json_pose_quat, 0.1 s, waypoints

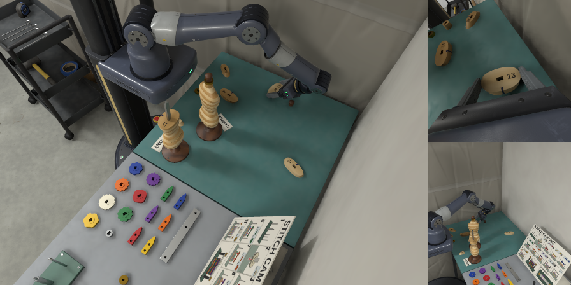R 478 282 16, -70 11 -71, 16 99 0, 84. Base. Camera 727 -592 986, -28 44 -85, 84 55 1
{"arm": {"position": [0.478, 0.282, 0.016], "rotation": [0.382, -0.073, -0.921, -0.030], "gripper": 0.084}, "base": [0.000, 0.000, 0.000]}

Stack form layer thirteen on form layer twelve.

{"arm": {"position": [0.479, 0.273, 0.062], "rotation": [0.381, -0.071, -0.922, -0.030], "gripper": 0.079}, "base": [0.000, 0.000, -0.001]}
